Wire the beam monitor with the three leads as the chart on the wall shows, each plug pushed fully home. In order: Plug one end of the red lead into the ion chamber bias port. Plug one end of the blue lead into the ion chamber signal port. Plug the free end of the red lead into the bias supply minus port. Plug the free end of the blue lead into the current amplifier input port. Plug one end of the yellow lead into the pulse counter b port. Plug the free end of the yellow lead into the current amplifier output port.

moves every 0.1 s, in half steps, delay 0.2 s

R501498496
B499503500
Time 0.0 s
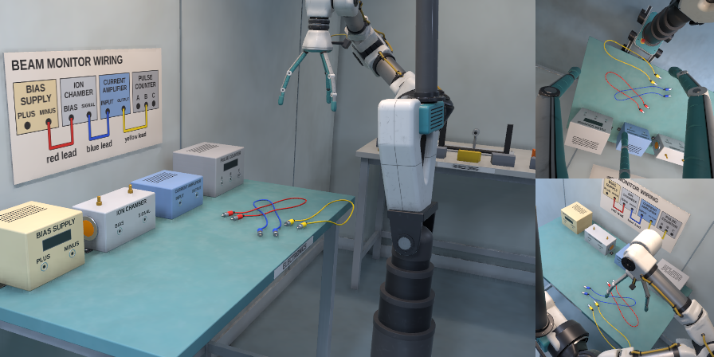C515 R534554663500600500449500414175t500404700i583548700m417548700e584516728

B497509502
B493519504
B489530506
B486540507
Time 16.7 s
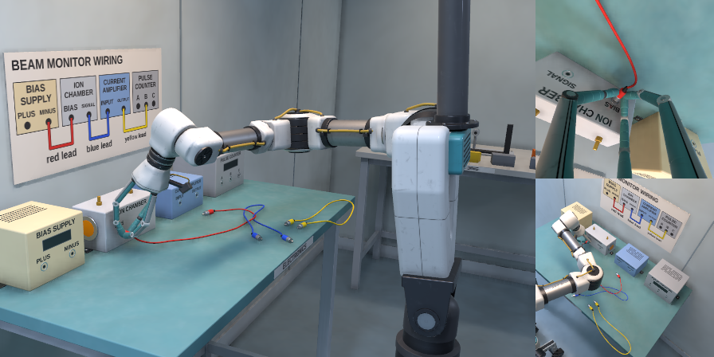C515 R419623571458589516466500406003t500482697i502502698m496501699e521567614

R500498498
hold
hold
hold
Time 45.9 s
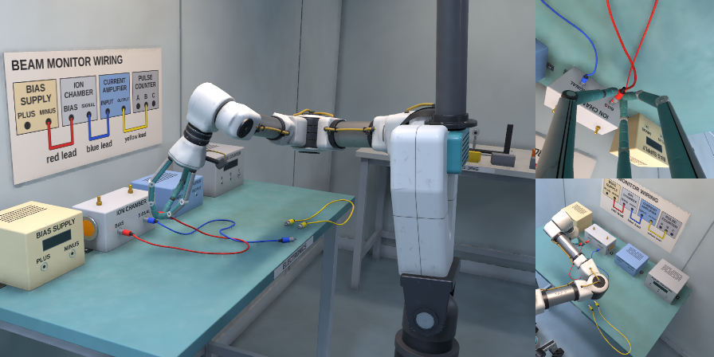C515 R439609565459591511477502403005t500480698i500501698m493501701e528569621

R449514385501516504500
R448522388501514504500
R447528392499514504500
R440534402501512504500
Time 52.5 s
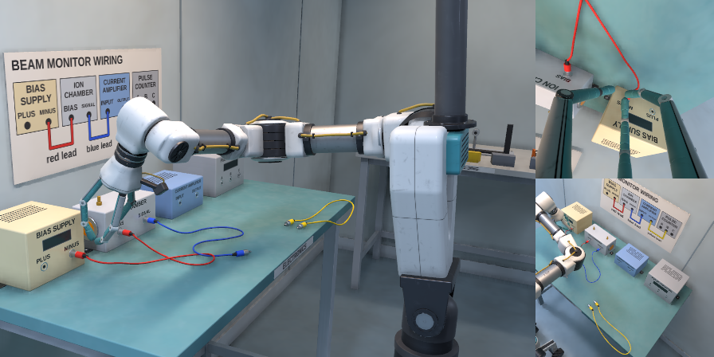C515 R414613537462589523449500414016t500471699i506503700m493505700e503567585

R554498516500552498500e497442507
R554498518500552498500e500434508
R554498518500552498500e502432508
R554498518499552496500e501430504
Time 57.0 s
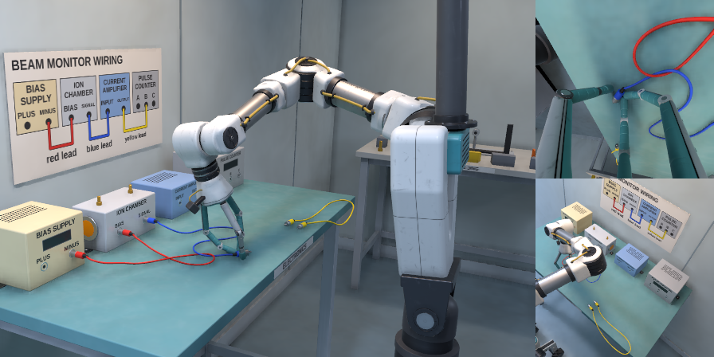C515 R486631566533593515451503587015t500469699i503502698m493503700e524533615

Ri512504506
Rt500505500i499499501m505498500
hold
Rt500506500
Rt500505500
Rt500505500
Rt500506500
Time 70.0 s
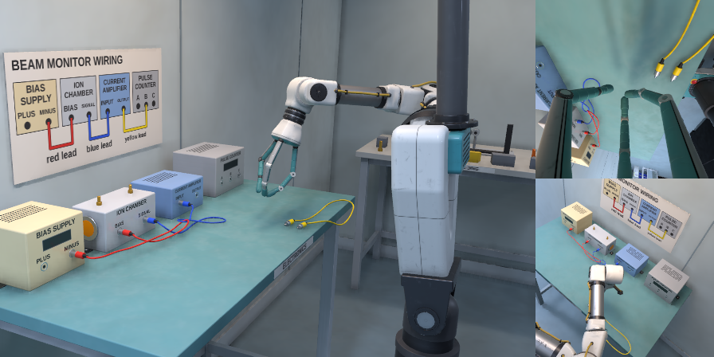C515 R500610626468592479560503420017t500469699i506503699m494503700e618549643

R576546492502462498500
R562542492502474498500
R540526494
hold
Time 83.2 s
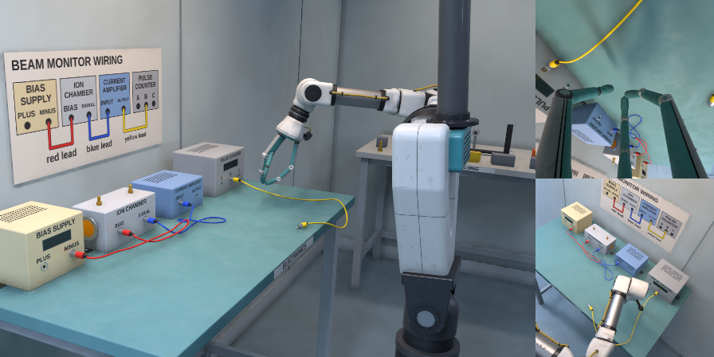C515 R502612662459591491527503404017t500469699i506503699m494503700e621551642

R557500405501448496500e532516488
R555500406501448496500e530518486
R556498408501448496500e526518487
R554504410502448498500e524514487
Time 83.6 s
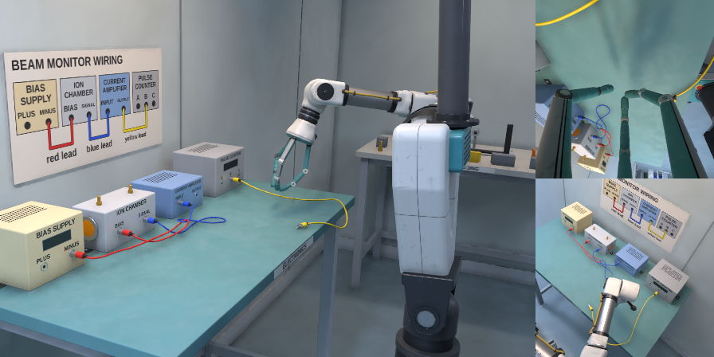C515 R511613646465592481553503415017t500469699i506503699m494503700e627553640

R552514411502448498500e524512487
R550526413502454498500e524514485
R549540415502464498500e528518485
R540538431502476498500
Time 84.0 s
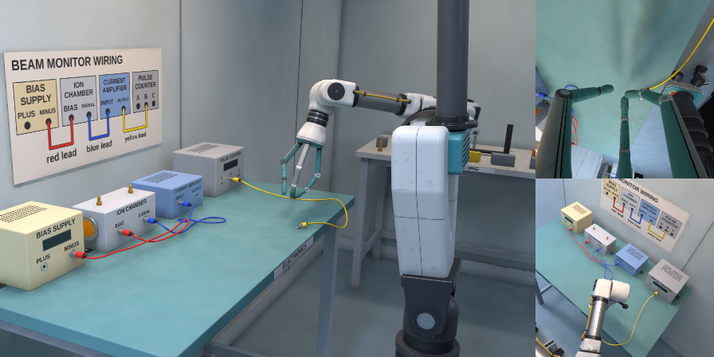C515 R520614631473593474575503434017t500469699i506503699m494503700e632556638

R524526455
hold
R502502491
hold
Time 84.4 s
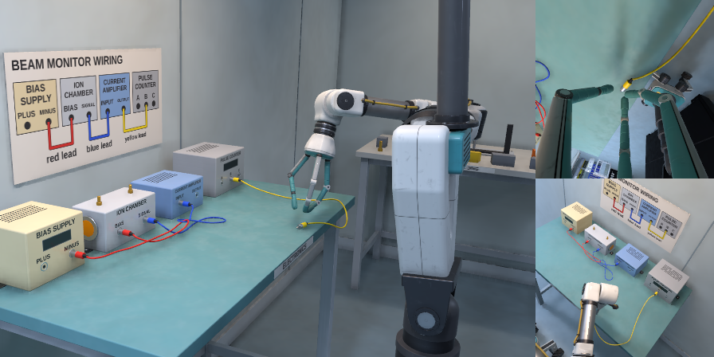C515 R527620619479593471585503447017t500469699i506503699m494503700e636558636

hold
R504514497500504500500
R503530495500508500500
R507542493500512500500
R505544493500512500500
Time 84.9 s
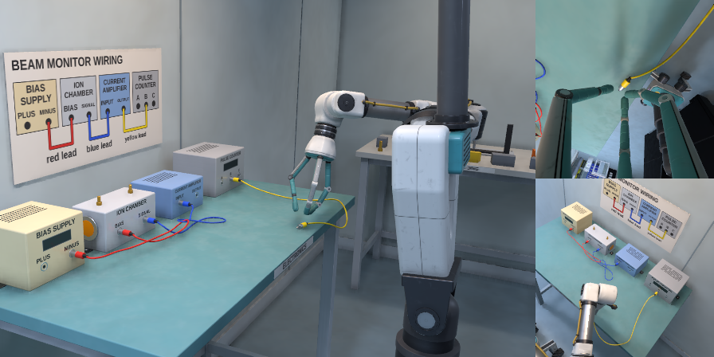C515 R528620618479593471585503448017t500469699i506503699m494503700e636558636

R505536495
R503526495
R502520498
R502516498
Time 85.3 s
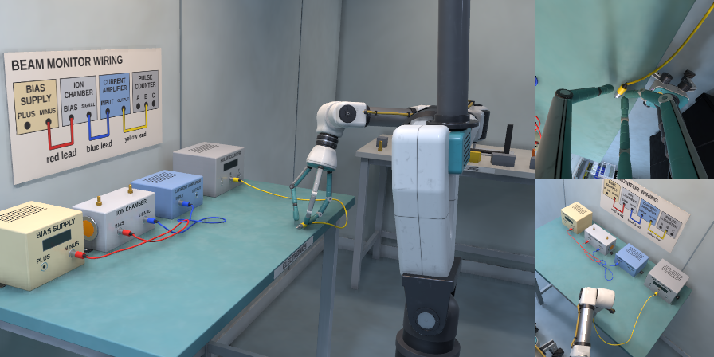C515 R528628618478593472582502443017t500469699i506503699m494503700e638559635

R502512498
Ri502500501
Rt500499501i504501503
Ri507502505
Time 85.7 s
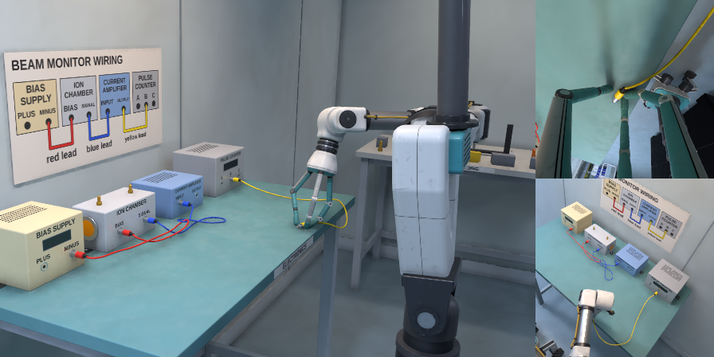C515 R529631618477593472582503442016t500469699i503503698m493504700e638559634

Rt500498502i507501505
Ri509501505
Rt500506500i499499501m505498499
Rt500507499
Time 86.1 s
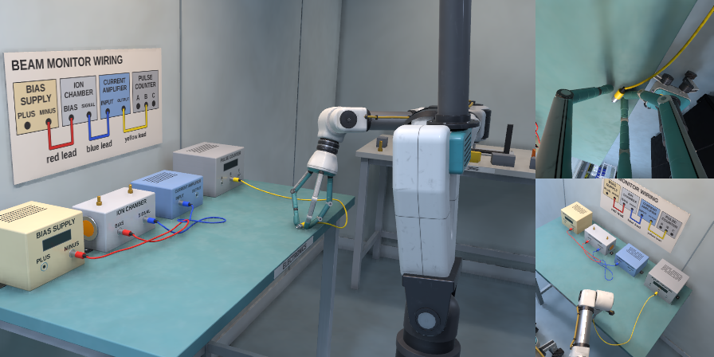C515 R529630618477593472582503442016t500469700i503502699m493504700e638559634

R499508496t500508499
Rt500506500
Rt500505500
Rt500505500
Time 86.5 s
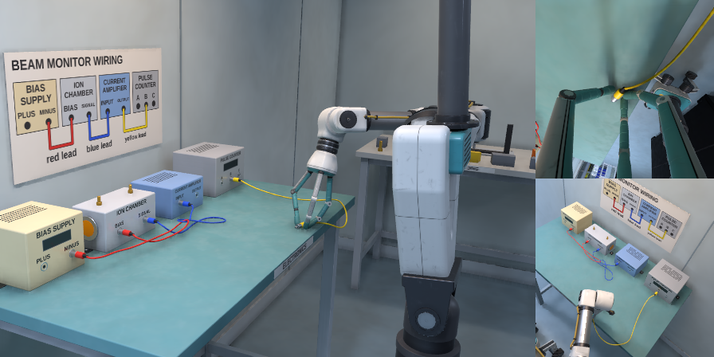C515 R528630618477593472582504442011t500474700i502502699m492503701e638559634

Rt500506500
Rt500501500
R503508493498500498500t500511496i488492494m517492492
Rt500522492i475484486m530484484
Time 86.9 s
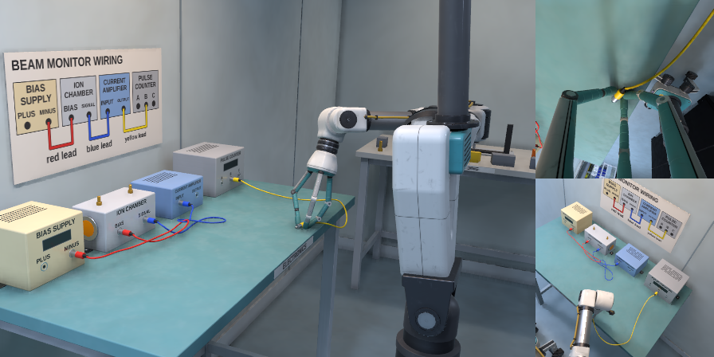C515 R528630618476593473582504442010t500477700i502502699m492503701e638559634

Rt500531488i465479478m540479476
Rt500529489
R503504495
R503498495
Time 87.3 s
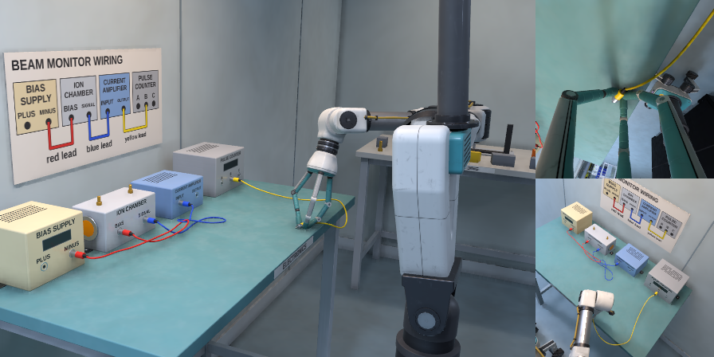C515 R528631618476593472581504442005t500480698i501501698m494501700e638559634

R503492495
R503486495t500527490
R501478496t500524492i470481482m536482480
R499468496t500518494i477485487m529486485
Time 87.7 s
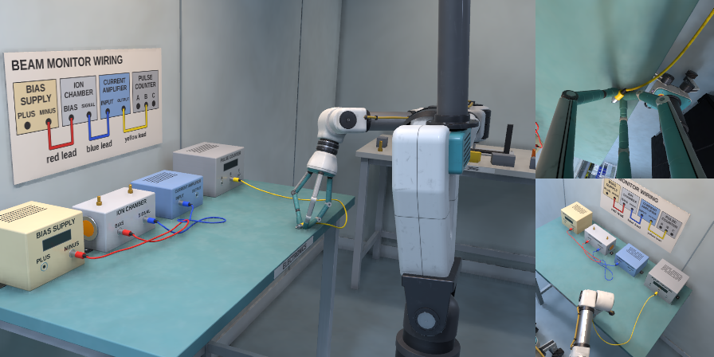C515 R528631618477593472582503442005t500481698i500502698m494501700e638559634

R499460496
R501452496
R502448498
R502460498
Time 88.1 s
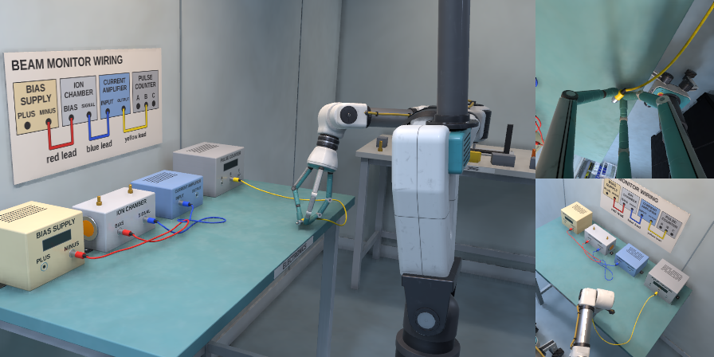C515 R529627618477593472582503442006t500480698i500502698m494501700e638559634

hold
R502490498
hold
hold
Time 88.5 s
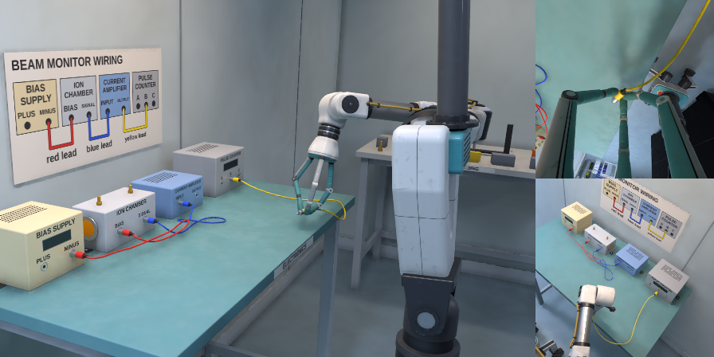C515 R529620618477593472582503442006t500480698i500502698m494501700e638559634

hold
R489490504500510500500
R473480509500520500500
R454468517498532500500
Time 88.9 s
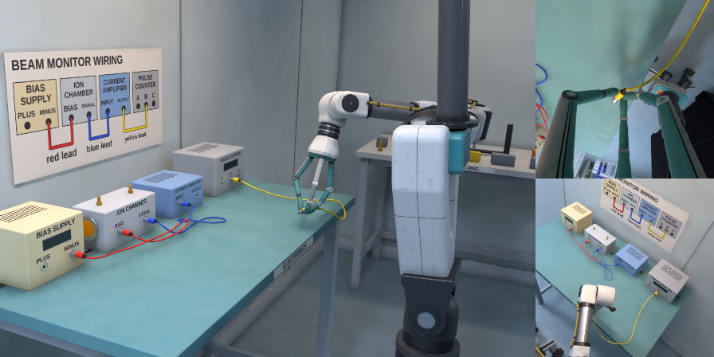C515 R529620618477593472582503442006t500480698i500502698m494501700e638559634

R441462522498540502500
R432466525498546502500
R424474527498550502500
R418488528498550502500
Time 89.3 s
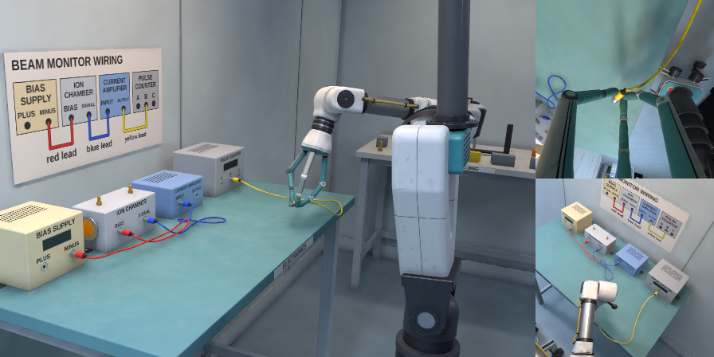C515 R523616621473593474572502431006t500480698i500502698m494501700e635557636

R415498526498550502500
R417504526498550502500
R419508526499550504500
R418508530499550504500e443482519
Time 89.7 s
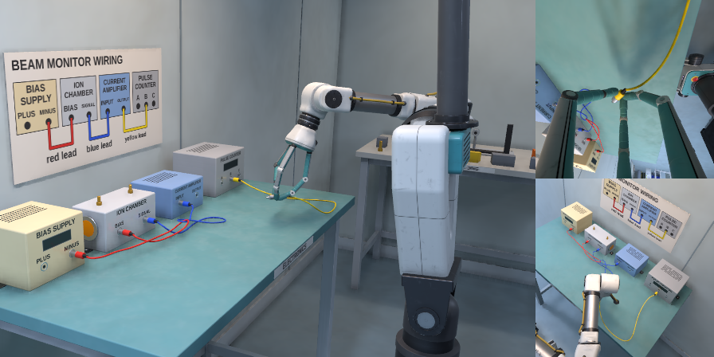C515 R508614627466592483548502412005t500480698i500502698m494501700e626554640

R419508532501550504500e439480520
R417508532501550504500e434478517
R418510530501550504500
R418510528501550504500
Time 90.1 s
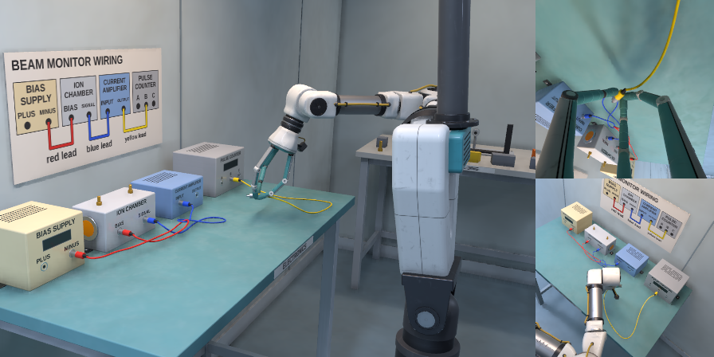C515 R496615633461592491525501403005t500480698i500502698m494501700e616551643

R418510528501550504500
R418510528501550504500
R422514529501548504500
R428514528501538504500e423488503
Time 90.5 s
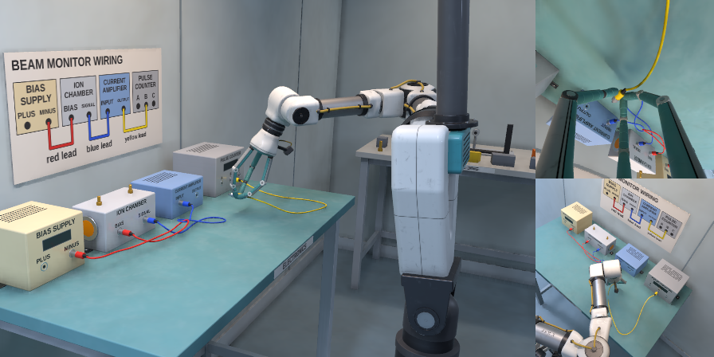C515 R481618640459591504494501400005t500480698i500502698m494501700e604548645

R434516527501528504500
R438516526
R442516525
R451512522
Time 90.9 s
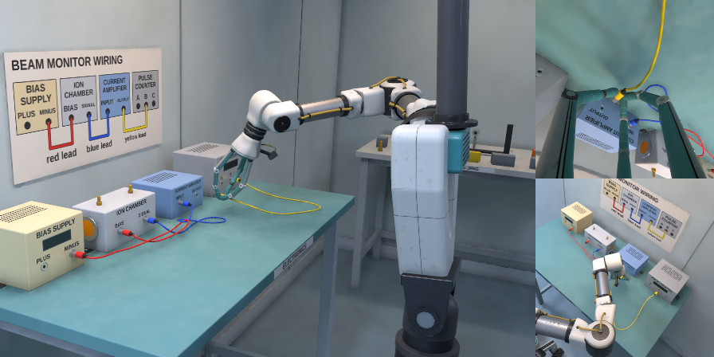C515 R470620644460591511474501403005t500480698i500502698m494501700e591546646

R460504516
R475498509
hold
hold
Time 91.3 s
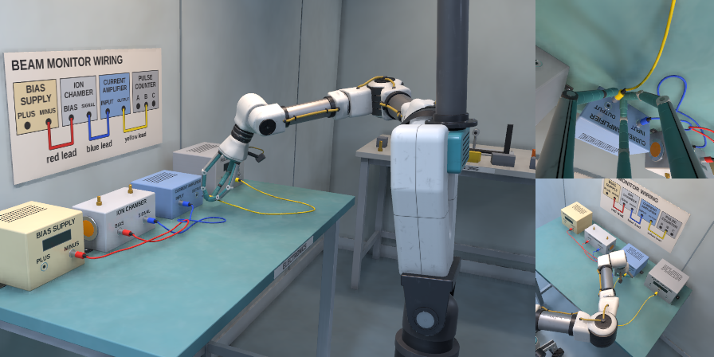C515 R461623649459590513472501404005t500480698i500502698m494501700e582546645

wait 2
R496498499t500523492i471482483m534483481
R492498502t500524492i470481482m536482480
R489498504
R489496504
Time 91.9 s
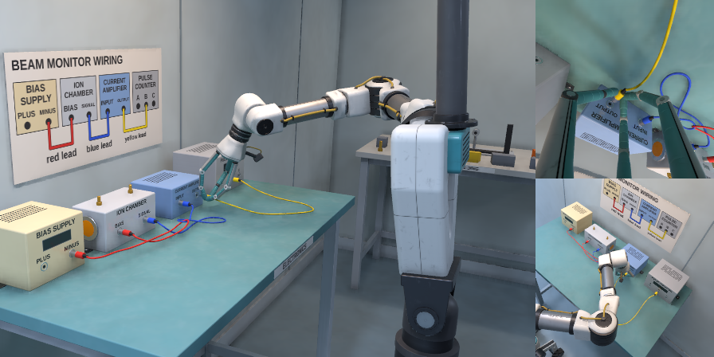C515 R460623649459590513472501404005t500481698i500502698m494501700e581546645

R491496504500498502500
R491496504
R489496504
R486494503
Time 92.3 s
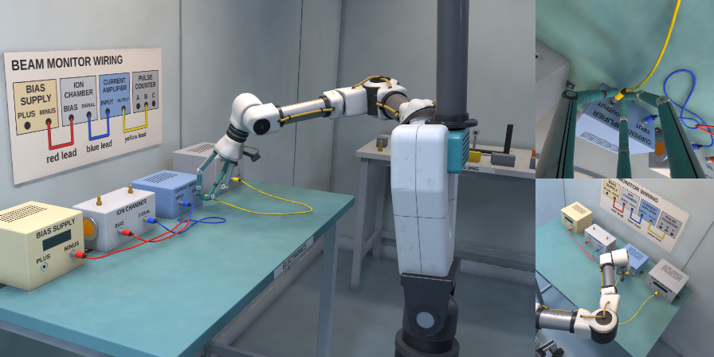C515 R458623650459590513472501404005t500481698i500502698m494501700e579545645

R486494503t500526491i468480480m538481478
R484494503t500530489i463478476m542478474
R483494505t500533486i459475472m545476470
R481492506t500535485i458474470m547475468
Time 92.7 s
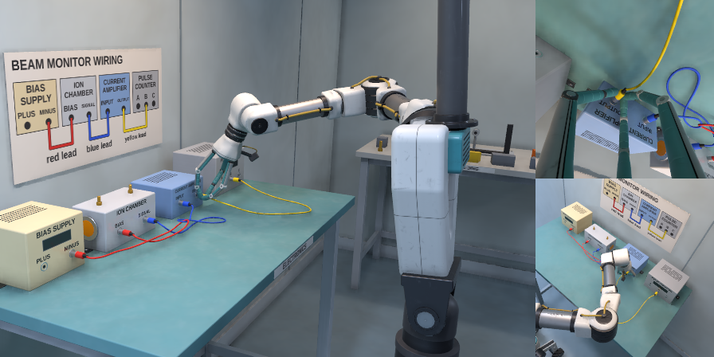C515 R457623651459590512472501404005t500481698i501502698m494501700e578546645

hold
Rt500534486i458474470
R496492499
R500494498
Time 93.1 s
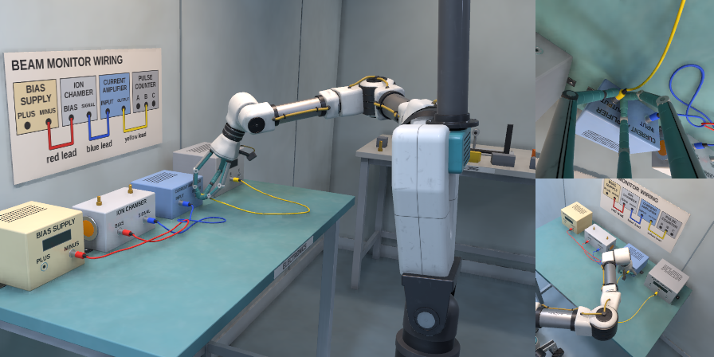C515 R455623652459590512472501404004t500482697i501502698m495501700e576545645

hold
R500494498
hold
hold
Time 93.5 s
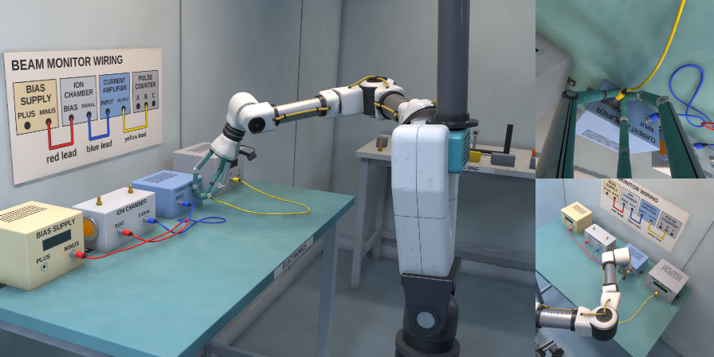C515 R455622652459590513472501404004t500482697i500502698m494501700e577545645

Rt500486500i505501501m500502500
hold
Rt500487500
Rt500491501
Rt500499502
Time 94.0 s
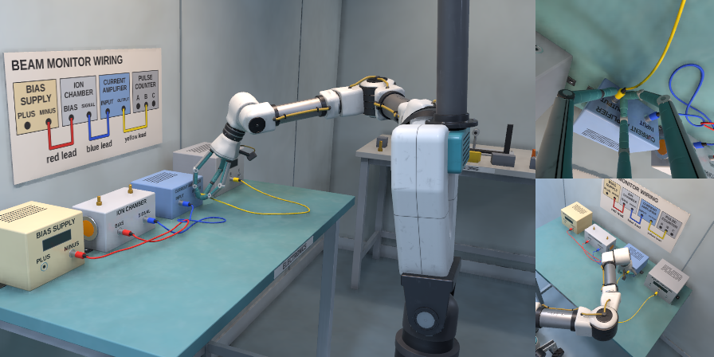C515 R455622652458590512473501404008t500478696i503502699m494501700e577545645

Rt500502502i500499501
Rt500504501i501499501
Rt500503500i501498501
Ri500498500
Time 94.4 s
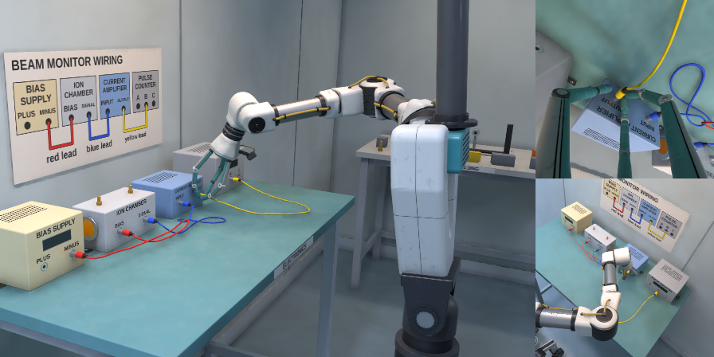C515 R455622652458590513472501404018t500467698i505504699m494503700e577545645

Ri500497499
Ri499497498
Ri499497497
Ri498498497
Ri498498498
R505484495i498498500
R511464494i498498501
R520440490i498498502e518476501
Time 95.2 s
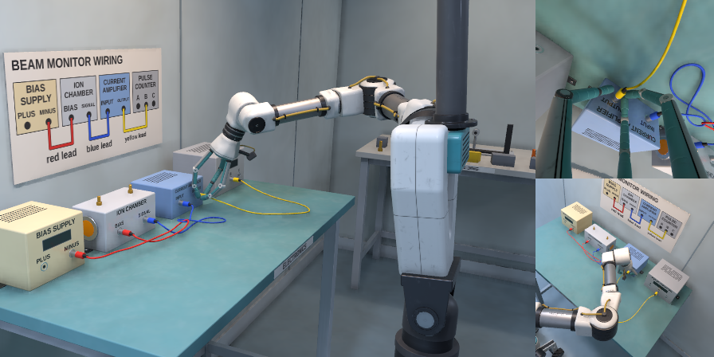C515 R455622652458590513472501404016t500470699i506503698m494503700e577546645

R528426488
R540412488t500499500i500501500
R553400488t500499501
R565388489500500498500
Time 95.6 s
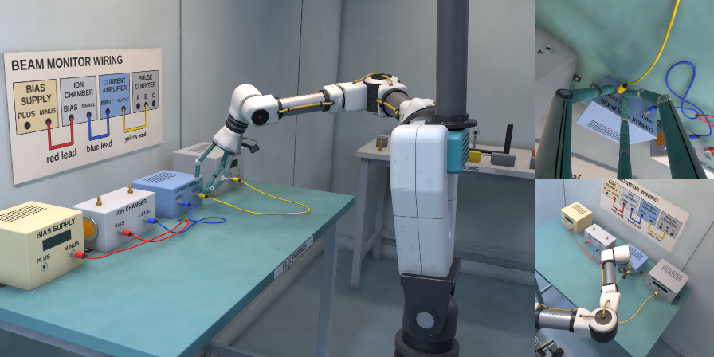C515 R457615651458590513472501404015t500470699i505502700m494503700e580543645

R573380490i500501500
R565400489
R543434492
hold
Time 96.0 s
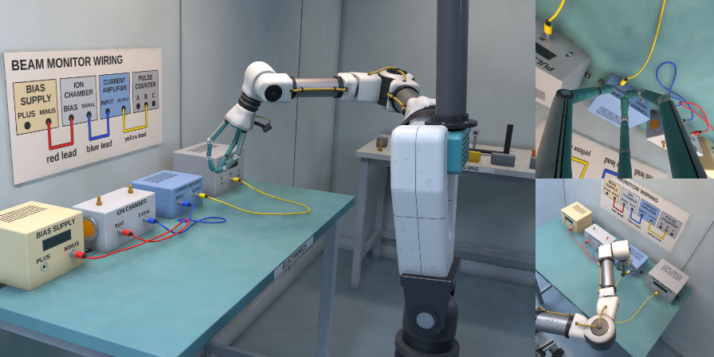C515 R467598650458590513472501404016t500469700i506503700m494503700e589539645

hold
hold
hold
hold
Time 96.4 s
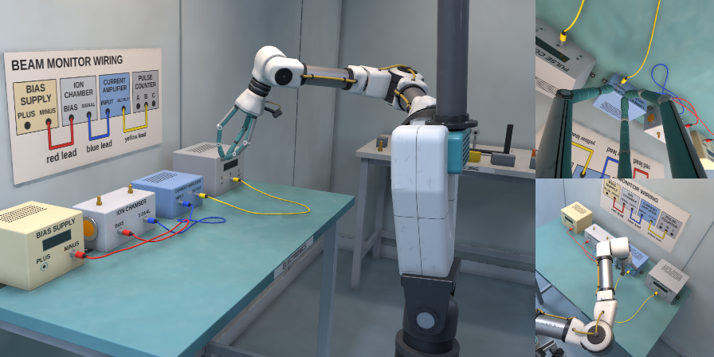C515 R472591649458590513472501404017t500469700i506503700m494503700e593538645

hold
hold
hold
hold
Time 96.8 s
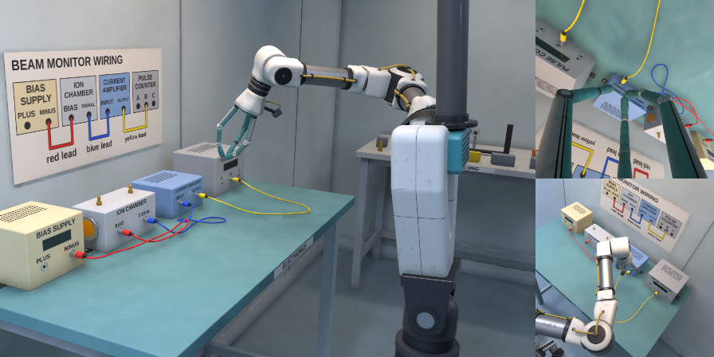C515 R472590649459590513472501404017t500469700i506503700m494503700e593538645

hold
hold
hold
hold
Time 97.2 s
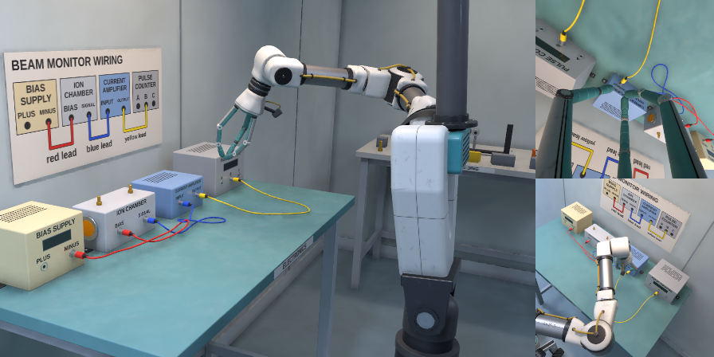C515 R472590649459590513472501404017t500469700i506503700m494503700e593538645

done
